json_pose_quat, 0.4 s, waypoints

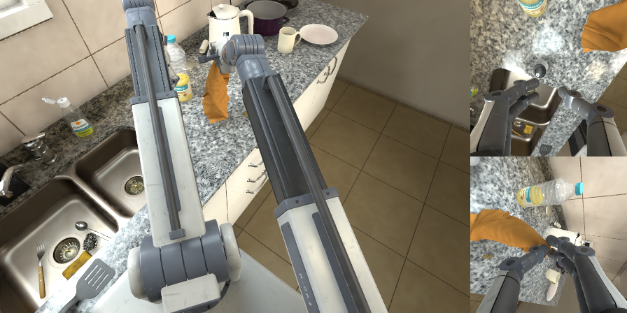R 537 499 1175, 41 71 -58, 30 49 82, 0, tips 0 -6 146, 12 4 147, -12 5 148. L 385 598 1114, 0 0 -100, 34 -94 0, 28, tips 0 23 146, 12 -22 147, -12 -22 146. Camera 19 45 1634, 46 34 -82, 60 -80 0
{"right": {"position": [0.537, 0.499, 1.175], "rotation": [0.115, 0.236, 0.857, 0.444], "gripper": 0.000, "thumb": [0.000, -0.006, 0.146], "index": [0.012, 0.004, 0.147], "middle": [-0.012, 0.005, 0.148]}, "left": {"position": [0.385, 0.598, 1.114], "rotation": [0.001, 0.985, 0.173, -0.001], "gripper": 0.028, "thumb": [0.000, 0.023, 0.146], "index": [0.012, -0.022, 0.147], "middle": [-0.012, -0.022, 0.146]}}

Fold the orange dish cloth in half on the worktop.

{"right": {"thumb": [0.000, 0.000, 0.144], "index": [0.012, -0.002, 0.145], "middle": [-0.012, -0.001, 0.146]}, "left": {"index": [0.012, -0.021, 0.147]}}
